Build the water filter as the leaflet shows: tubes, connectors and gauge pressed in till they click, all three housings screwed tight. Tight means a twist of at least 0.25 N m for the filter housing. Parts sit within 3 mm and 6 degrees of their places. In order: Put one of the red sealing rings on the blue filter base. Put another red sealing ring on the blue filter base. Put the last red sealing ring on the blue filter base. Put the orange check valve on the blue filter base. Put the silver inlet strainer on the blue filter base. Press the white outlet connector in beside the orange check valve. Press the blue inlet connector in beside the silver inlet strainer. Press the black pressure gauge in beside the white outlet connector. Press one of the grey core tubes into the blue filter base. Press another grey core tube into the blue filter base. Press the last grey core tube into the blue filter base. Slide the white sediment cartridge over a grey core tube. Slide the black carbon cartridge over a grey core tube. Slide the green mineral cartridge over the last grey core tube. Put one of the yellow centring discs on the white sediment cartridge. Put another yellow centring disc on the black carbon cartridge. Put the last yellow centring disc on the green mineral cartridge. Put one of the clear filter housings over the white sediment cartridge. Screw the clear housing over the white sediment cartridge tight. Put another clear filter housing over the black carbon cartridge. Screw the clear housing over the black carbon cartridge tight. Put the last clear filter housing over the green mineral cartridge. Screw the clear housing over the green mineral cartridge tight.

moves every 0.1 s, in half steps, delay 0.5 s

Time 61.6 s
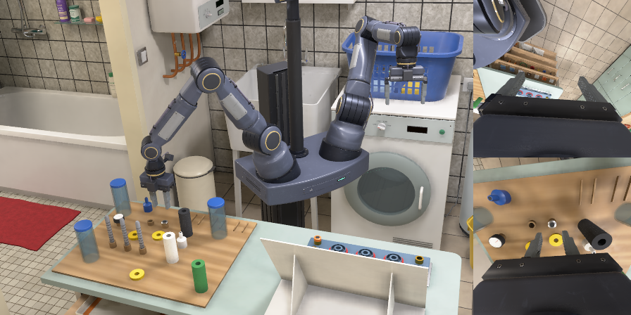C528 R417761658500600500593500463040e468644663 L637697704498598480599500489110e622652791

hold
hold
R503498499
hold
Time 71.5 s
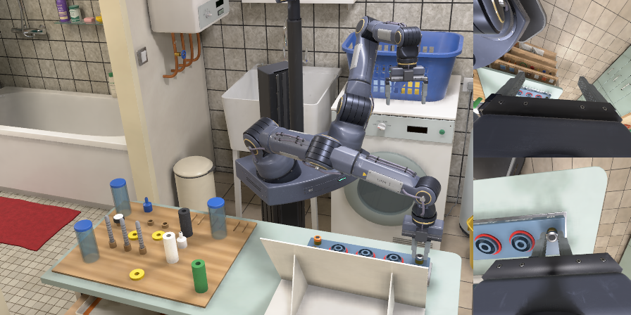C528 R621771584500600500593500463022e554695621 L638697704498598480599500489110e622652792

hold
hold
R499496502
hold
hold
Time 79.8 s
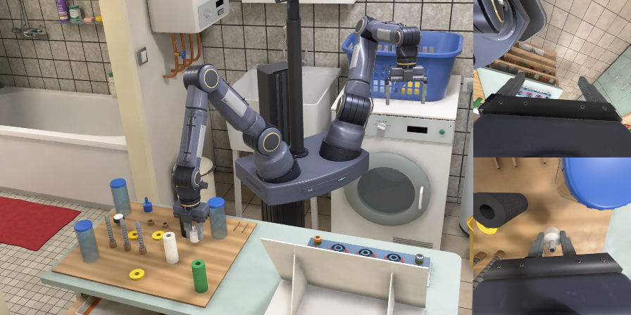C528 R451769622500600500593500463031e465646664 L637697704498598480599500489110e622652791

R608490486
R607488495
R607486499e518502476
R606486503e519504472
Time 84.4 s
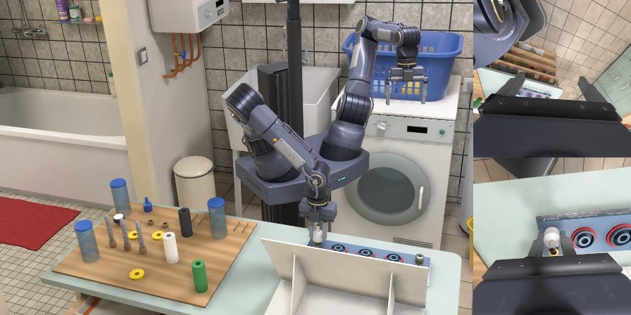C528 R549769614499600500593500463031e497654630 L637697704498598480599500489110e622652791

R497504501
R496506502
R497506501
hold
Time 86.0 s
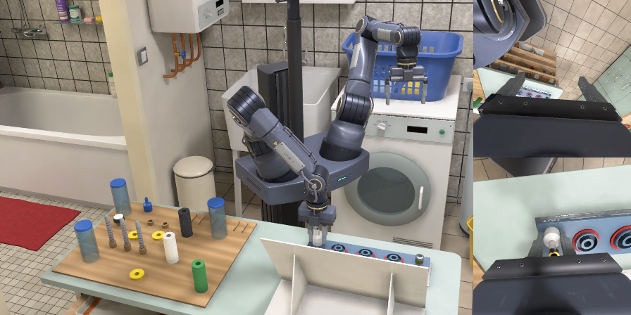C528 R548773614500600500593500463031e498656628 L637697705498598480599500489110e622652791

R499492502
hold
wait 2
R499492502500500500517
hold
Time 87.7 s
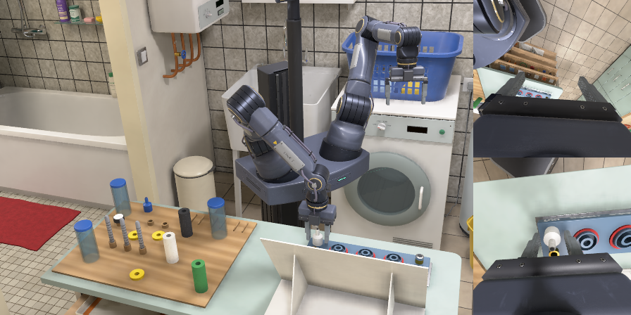C528 R548772614500600500593500463048e498655629 L637697704498598480599500489110e622652791

R472400510500504500500e462456578
R448412516500508500500
R425430522500510500500
R410454527502512501500
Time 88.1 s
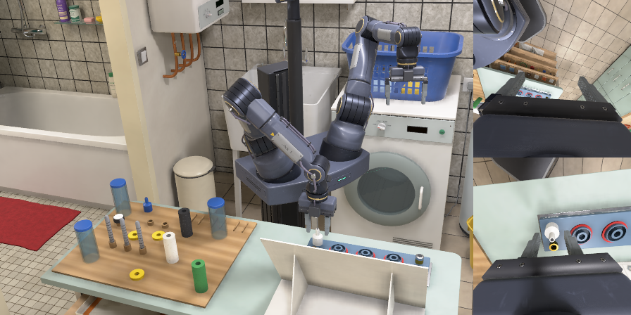C528 R548759614500600500593500463048e494649637 L638697704498598480599500489110e622652791

R402474528502514501500
R399490529500514500500
R398500530500514500500
R398504530502516501500
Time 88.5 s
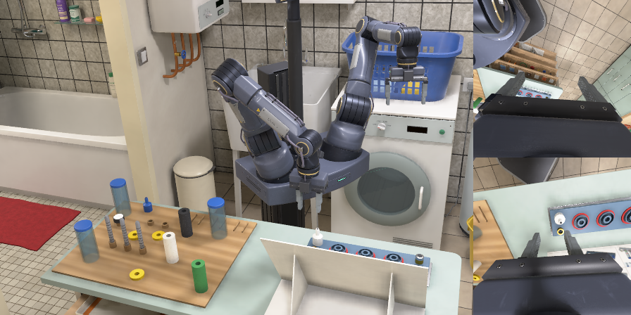C528 R538740617500600499591499458048e485639657 L637697704498598480599500489110e622652791

R396502529502516501500
R394504533502514501500
R395506535499514502500
R395508538499516502500
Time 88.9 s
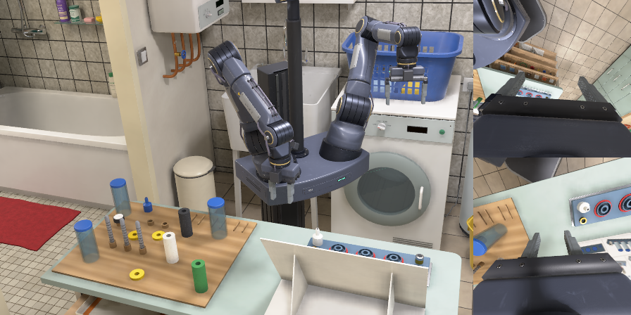C528 R519737623501600500586499450048e483634674 L637697704498598480599500489110e622652791

R396506541502516501500
R397506542502514501500
R405508542501514503500
R404508547501514503500
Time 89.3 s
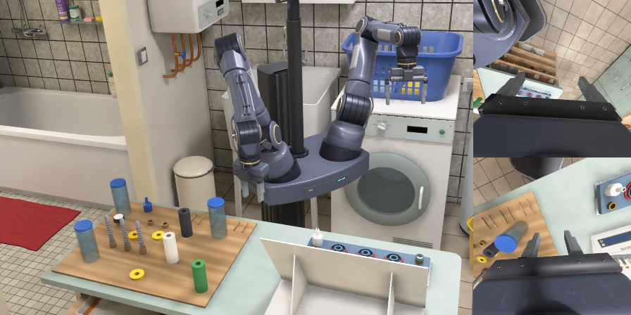C528 R493738630501600500579499439048e488631692 L637697704498598480599500489110e622652791

R403506548502514501500
R405504549502516501500
R404506554501516503500
R406506558501514503500
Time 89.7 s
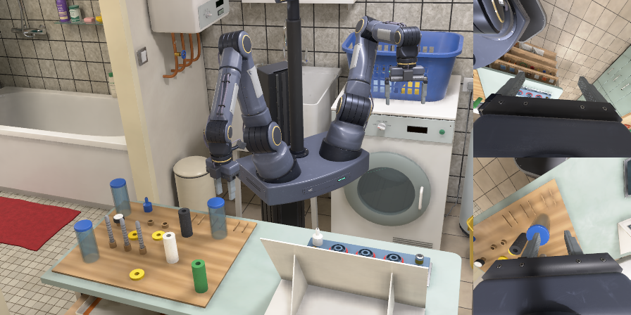C528 R473739638501600500573499431048e491630695 L637697704498598480599500489110e622652791

R408506559500514500500
R410504560500514500500
R409504564502514501500
R412504564502514501500
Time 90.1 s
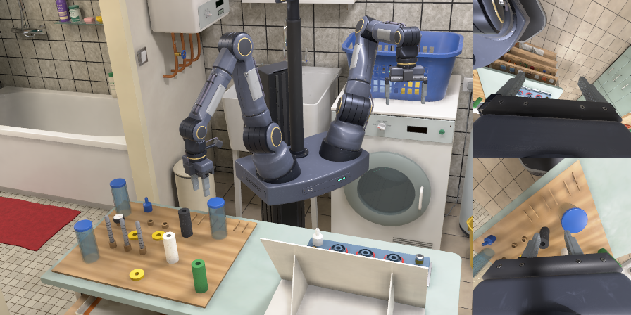C528 R452740649501600500564500423048e492630692 L637697704498598480599500489110e622652791

R411504565502514501500
R415512563502514501500
R413524562499514502500e425548447
R418538558499514502500
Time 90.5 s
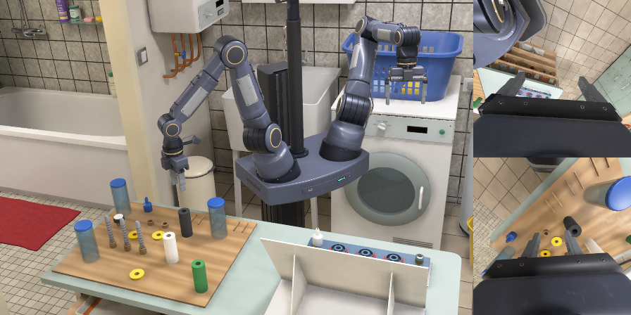C528 R432742662501600500555499417048e488631683 L637697704498598480599500489110e622652791

R426550554500512500500
R448564538502508501500
R469572525501506503500
R486556510
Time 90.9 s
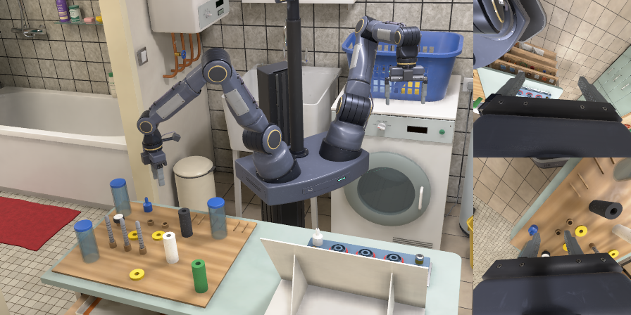C528 R410745678501600500545500411048e472640666 L637697704498598480599500489110e622652791

R496536502
R501520498
R503510499
hold
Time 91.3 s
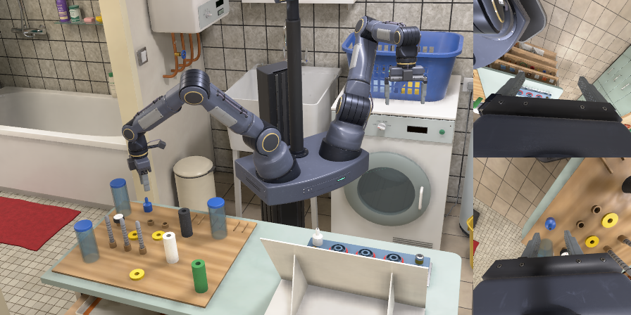C528 R398756687501600500539500408048e458651662 L637697704498598480599500489110e622652791

hold
hold
hold
hold
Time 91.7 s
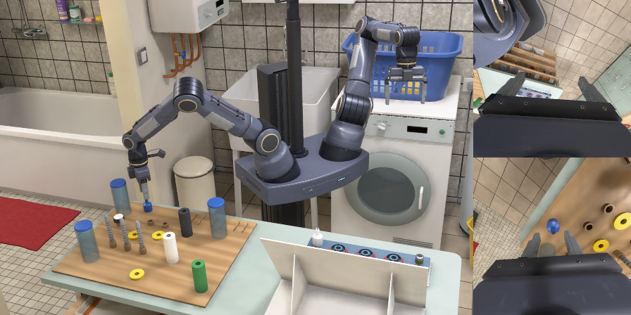C528 R397764688500600500538500408048e452657661 L637697704498598480599500489110e622652791

R503498499
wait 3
R503514499
R503530499
R500548500
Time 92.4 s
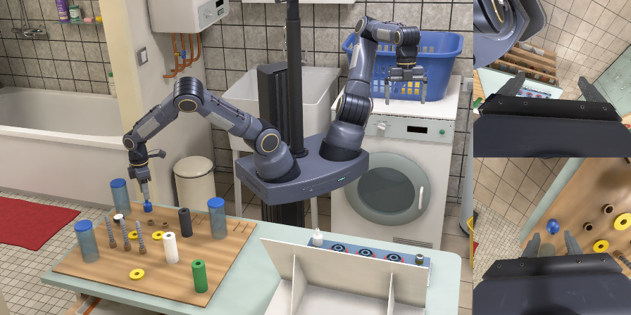C528 R397764687500600500538500408048e453657661 L637697704498598480599500489110e622652791

R500560500
R500550500
R501532498
R503514499
hold
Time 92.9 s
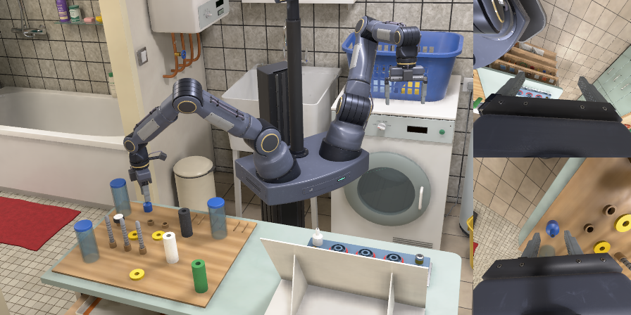C528 R397767687500600500538500408048e451658661 L637697704498598480599500489110e622652791

hold
hold
R500498500500500500474
hold
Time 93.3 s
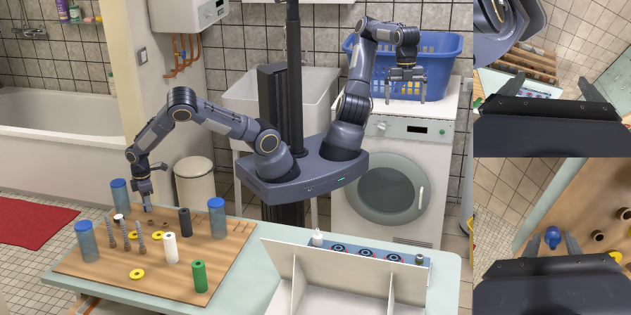C528 R397778687500600500538500408048e446665661 L637697704498598480599500489110e622652791

hold
hold
hold
hold
R503492499
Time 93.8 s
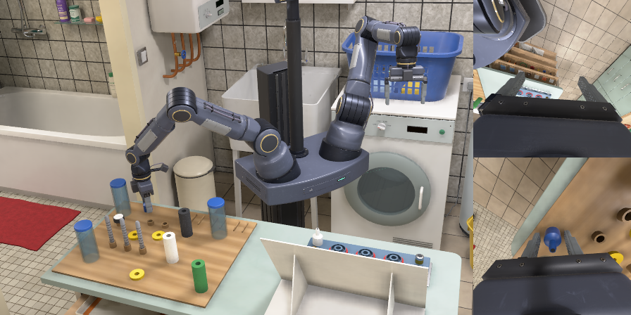C528 R397778687500600500538500408048e446665661 L637697704498598480599500489110e622652791

R503476499
R504452498
R507426497
R512406496
R520398492
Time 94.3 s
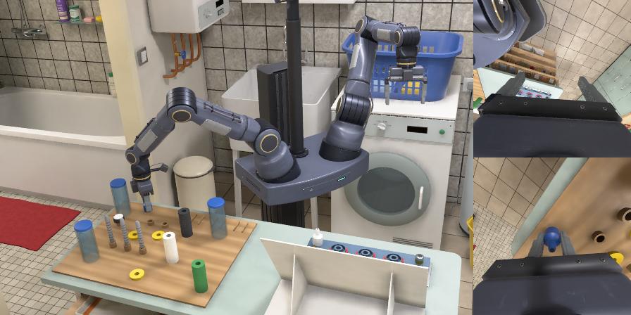C528 R397778687500600500538500408031e446665661 L637697704498598480599500489110e622652791

R529394486501498498500
R540396476501496498500
R554412466500496500500
R567428458498496499500
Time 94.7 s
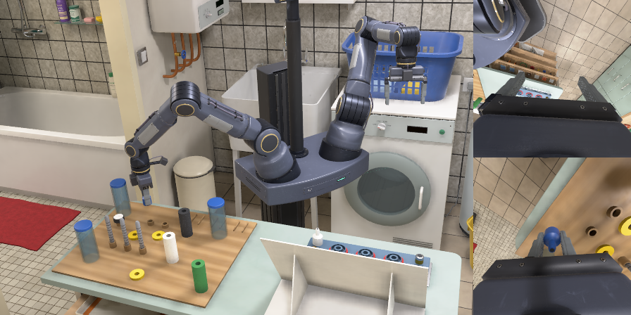C528 R397768687499600500538500408031e451658661 L637697704498598480599500489110e622652791

R580448452499494497500
R588470451501492498500
R593488447500492500500
R593500444500494500500
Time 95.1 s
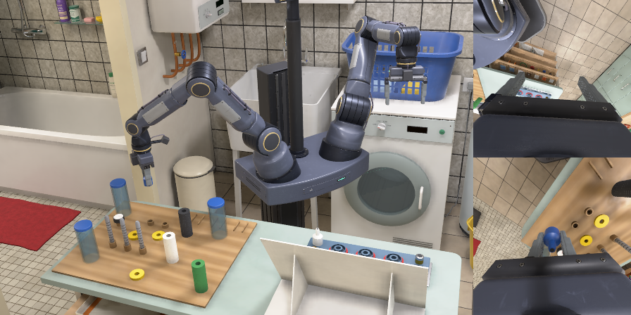C528 R404746683500600500539500408031e467644665 L637697704498598480599500489110e622652791

R591506443501494498500
R589508442499492497500
R589508442498492499500
R589506442498494499500
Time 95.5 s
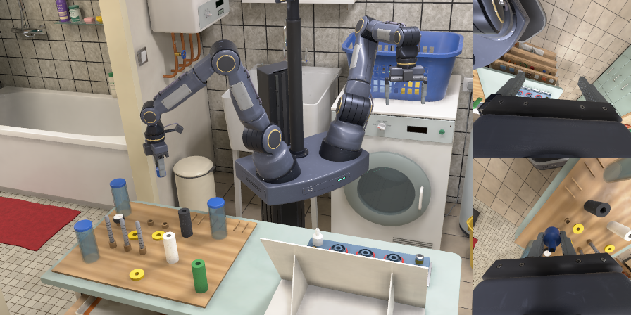C528 R423734672499600500544500410031e489631683 L637697704498598480599500489110e622652791

R592506441498494499500
R594504442499494497500
R594504445501492498500
R593506447500492500500
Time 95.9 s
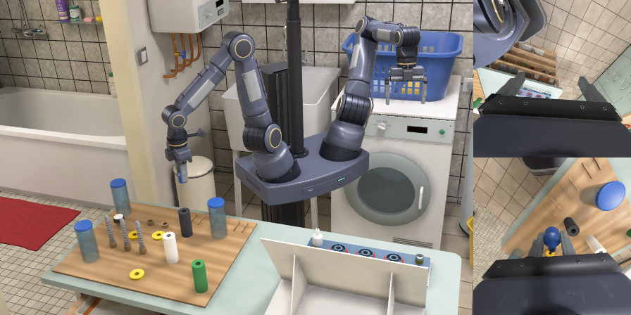C528 R441735661500600501548501412031e495629692 L637697704498598480599500489110e622652791

R592506448498494499500
R594504445499494497500
R597504445499494497500
R596504446499494497500
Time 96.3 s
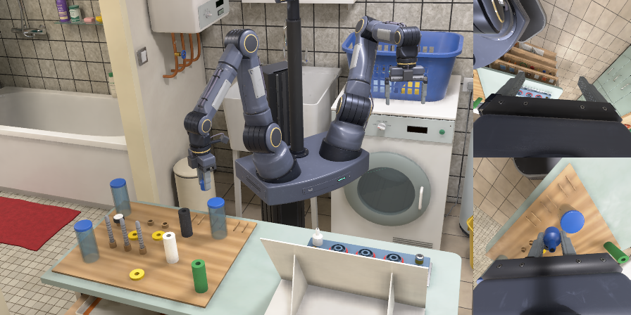C528 R463736647500600500553501415031e497629699 L637697705498598480599500489110e622652791

R595506451499492497500
R599506453499492497500
R602506452498494499500
R600506454498494499500
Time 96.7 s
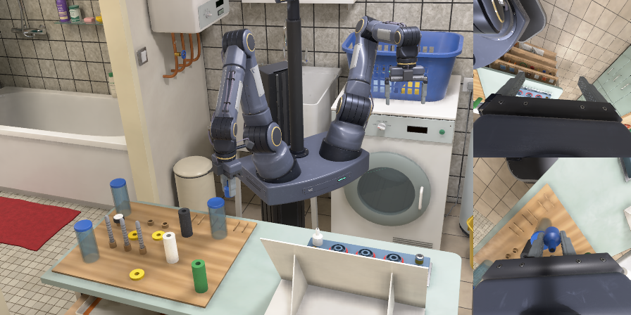C528 R481737637499600501557501418031e494630697 L637697705498598480599500489110e622652791

R599506456499492497500
R598506455499492497500
R597506456500494500500e496538394
R600508458500494500500
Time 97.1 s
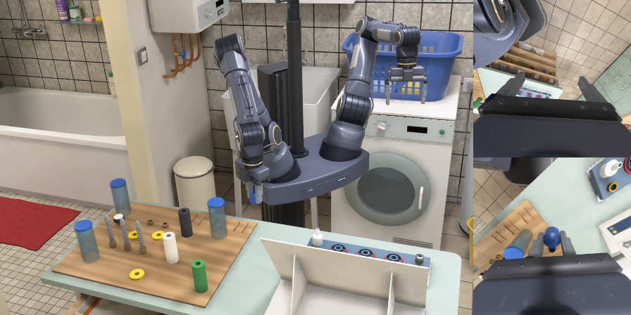C528 R505739625499600500562501422031e485632681 L637697704498598480599500489110e622652791

R600506461498494499500
R601504464498492499500
R599502467498492499500
R601502471501494498500
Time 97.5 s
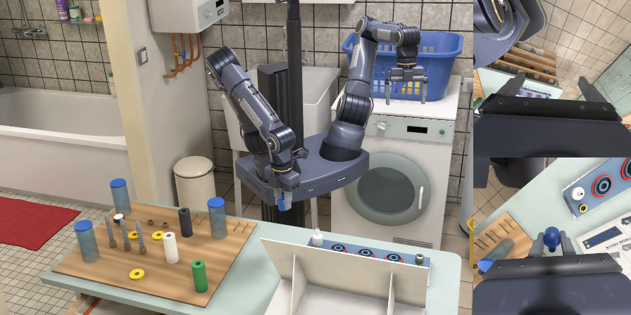C528 R525740617500600500566500425031e482637665 L637697704498598480599500489110e622652791

R604500471501494498500
R602502467498492499500e571544444
R599504467498492499500e574546451
R602506470498492499500e581546458
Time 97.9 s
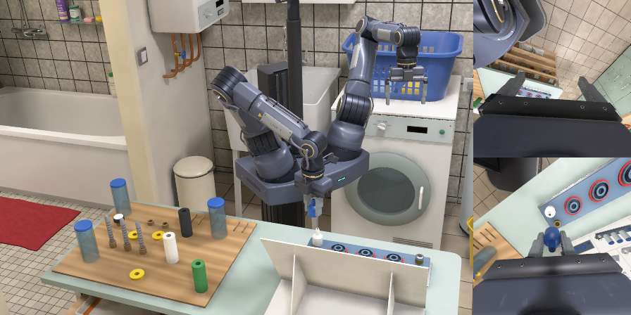C528 R547741608499600500570500428031e488646643 L637697704498598480599500489110e622652791

R603506468498494499500e589546468
R602504467498494499500e592550475
R602506467498492499500
R599514467498492499500
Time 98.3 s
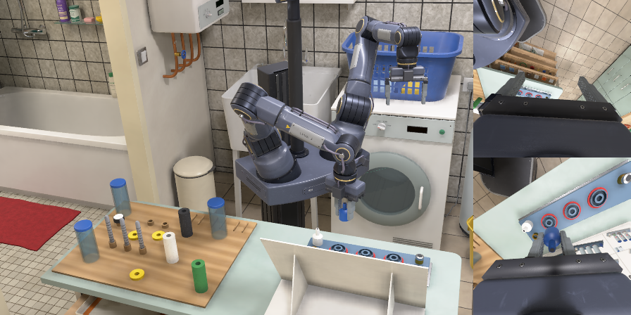C528 R573742600500600501574501433031e507658626 L638697704498598480599500489110e622652791

R596530468498494499500
R590546469498494499500
R574560475498494499500
R550572483
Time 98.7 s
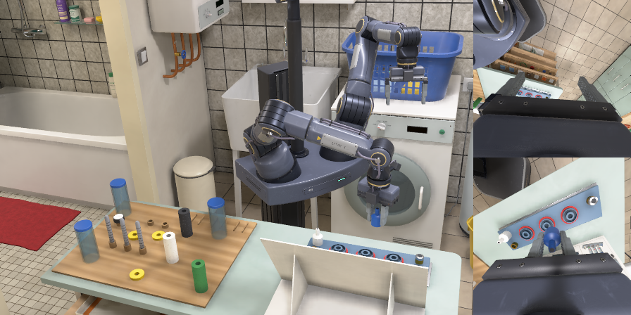C528 R593743593500600501577501436031e523666621 L638697704498598480599500489110e622652792

R527568489
R508544496
R498524499
R496510499
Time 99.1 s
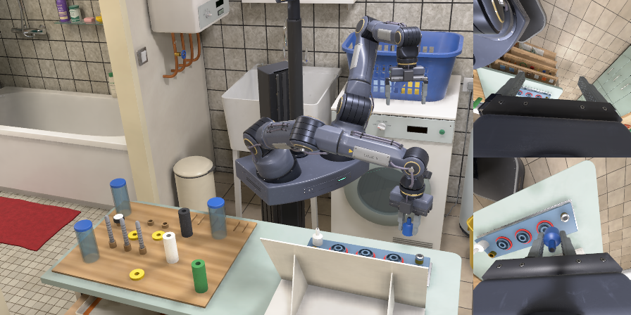C528 R617752586499600501580501440031e550685621 L638697704498598480599500489110e622652792

R496504499
hold
R497498501500498500500
hold
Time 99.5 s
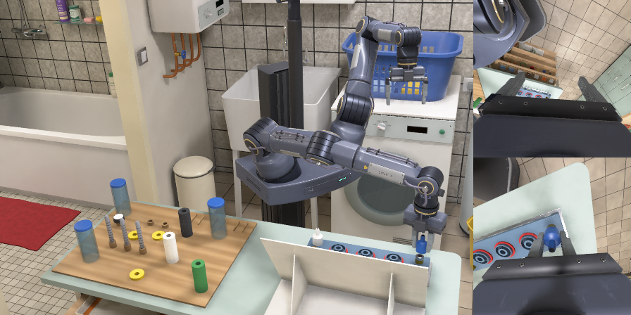C528 R622764584499600500581501441031e555692622 L638697704498598480599500489110e622652792

R497498501
R496502499
R494506498
R494510498
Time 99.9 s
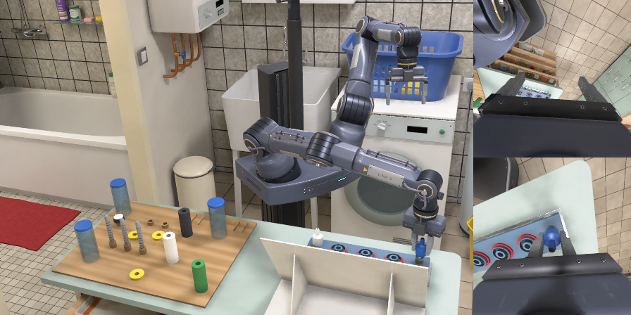C528 R622765584500600500581500441031e555693622 L638697704498598480599500489110e622652792

R497514498
R498512499
R497510501
hold
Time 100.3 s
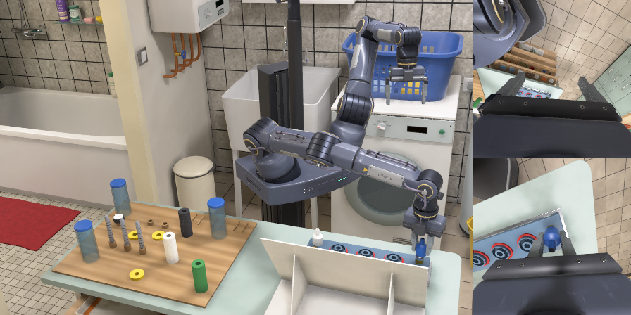C528 R622766583500600500581500442031e555693622 L638697704498598480599500489110e622652792

hold
R497502501
R496496502
hold
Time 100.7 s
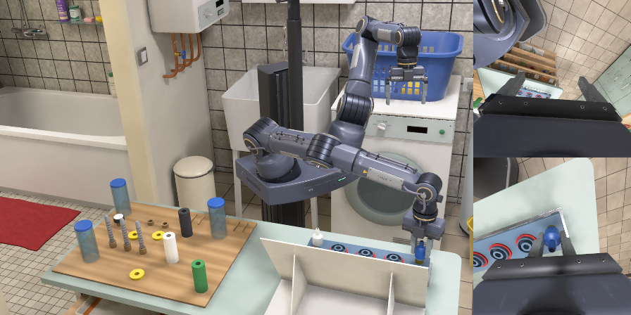C528 R621767583499600500581500442031e555694622 L638697705498598480599500489110e622652792

R496498502
R496502502e494510494
R497506501e495510497
R497506501
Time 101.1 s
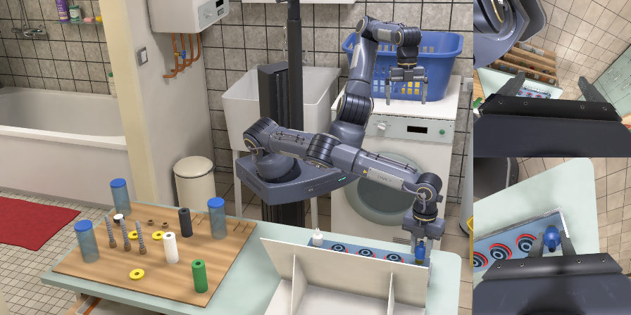C528 R621767583499600500581501442031e555694622 L638697704498598480599500489110e622652791

hold
hold
hold
hold
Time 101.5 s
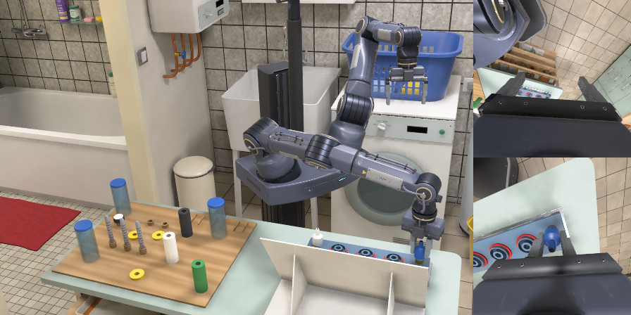C528 R621768583500600500581500442031e554694621 L638697704498598480599500489110e622652792

R496498502
R493498503
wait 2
R497500501
R497502501
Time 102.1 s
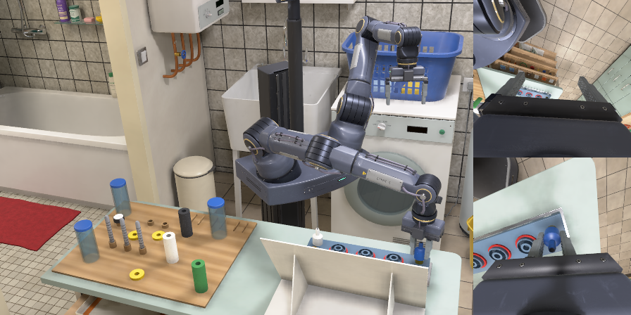C528 R621768583500600500581500442031e554695621 L638697704498598480599500489110e622652792

R497508501
R497514501
hold
hold
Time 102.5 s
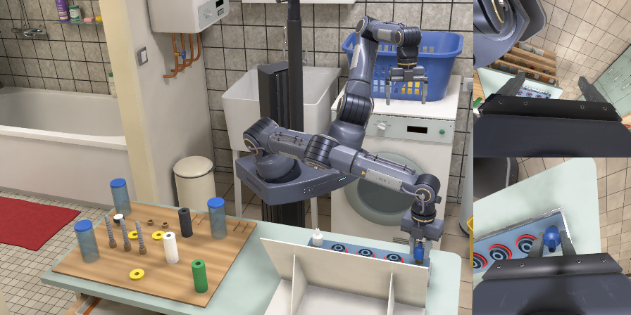C528 R621769583500600500581500442031e553694620 L638697704498598480599500489110e622652792

hold
R497506501
R498502499
R500502500
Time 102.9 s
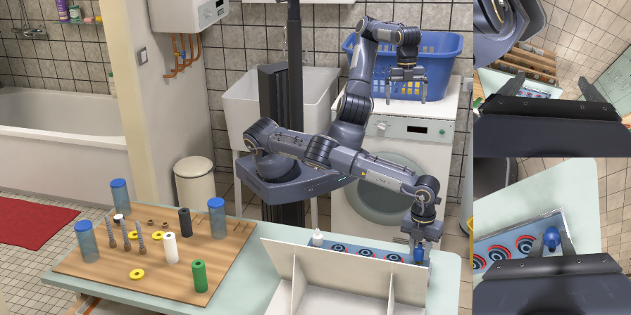C528 R621769583500600500581500442031e553695620 L638697705498598480599500489110e622652792

hold
R499502504
hold
R499506504
R498510503
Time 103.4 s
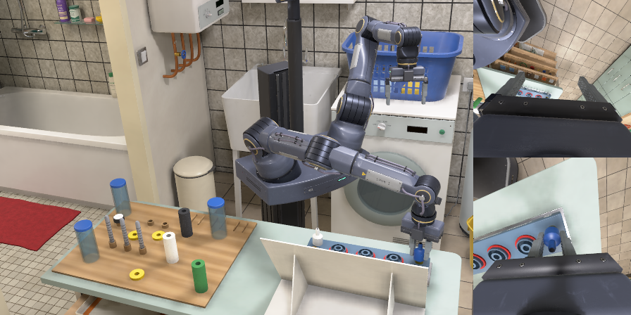C528 R621769583500600500581500442031e554695621 L638697704498598480599500489110e622652791

hold
R499510502
hold
hold
R498508503
